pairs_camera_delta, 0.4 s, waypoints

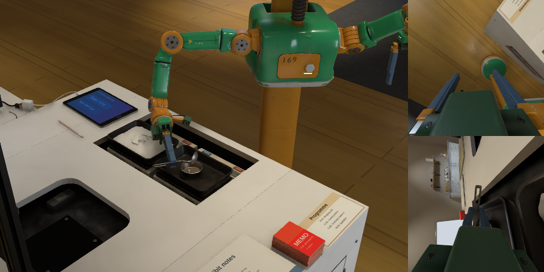R -93 75 1555, 24 76 -60, -7 63 78, 13. L 564 -159 1476, 0 83 55, -100 3 -4, 80. Camera 953, 0 -84 -55

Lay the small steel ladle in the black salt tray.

R: position x=-8 y=-25 z=+3 rotation rx=+4.9 ry=-16.4 rz=+1.6 grip=-5 | L: position x=+0 y=+0 z=+0 rotation rx=-0.1 ry=+0.0 rz=+0.0
